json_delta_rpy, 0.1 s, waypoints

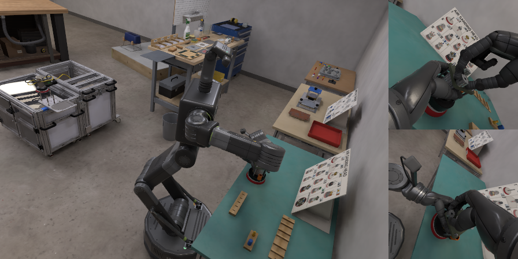R 356 43 947, 0 0 -100, 58 81 0, 12, tips 12 33 123, 24 61 125, 6 59 124, -10 40 61, -21 40 55. L 388 16 895, 33 -94 -9, -94 -33 1, 51, tips 16 -18 128, 27 -87 127, 3 -81 131, -13 -118 118, -30 -109 99. Base. Camera 105 -1127 1840, -9 82 -56, 97 21 14

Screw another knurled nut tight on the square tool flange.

{"right": {"position": {"x": -0.5, "y": 0.4, "z": -0.4}, "rotation": {"roll": 0.1, "pitch": 0.0, "yaw": -14.9}, "grip": 0.00, "thumb": {"thumb_x": 6.2, "thumb_y": 18.8, "thumb_z": -6.9}, "index": {"index_x": -2.0, "index_y": -10.9, "index_z": -3.4}, "middle": {"middle_x": 0.0, "middle_y": -7.1, "middle_z": -3.2}, "ring": {"ring_x": 0.0, "ring_y": 0.1, "ring_z": -1.6}, "little": {"little_x": 0.4, "little_y": 0.2, "little_z": -0.9}}, "left": {"position": {"x": 0.2, "y": -1.6, "z": 0.1}, "rotation": {"roll": 0.3, "pitch": -0.3, "yaw": -0.2}, "grip": 0.37, "thumb": {"thumb_x": 0.6, "thumb_y": -30.3, "thumb_z": -5.0}, "index": {"index_x": -2.3, "index_y": 19.7, "index_z": 0.2}, "middle": {"middle_x": 0.4, "middle_y": 9.8, "middle_z": -1.6}, "ring": {"ring_x": 0.0, "ring_y": 0.5, "ring_z": 0.5}, "little": {"little_x": -0.7, "little_y": -1.5, "little_z": -1.1}}}
